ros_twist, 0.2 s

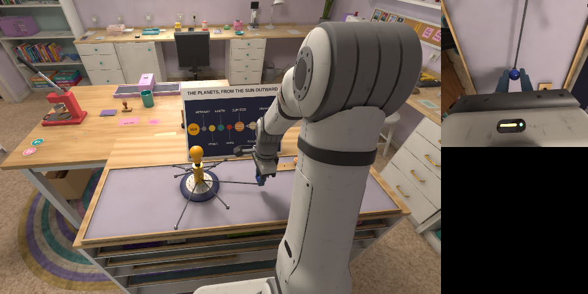R 462 -54 68, 0 0 -100, 100 5 0, 22. Base. Camera 6 140 658, 73 -8 -67, -11 -99 0

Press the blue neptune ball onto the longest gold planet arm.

twist: {linear: {x: 0.000, y: -0.001, z: -0.010}, angular: {x: 0.00, y: 0.00, z: 0.00}}
gripper: {position: 0.013}
cmd_vel: {linear: {x: 0.000, y: 0.000}, angular: {z: 0.00}}
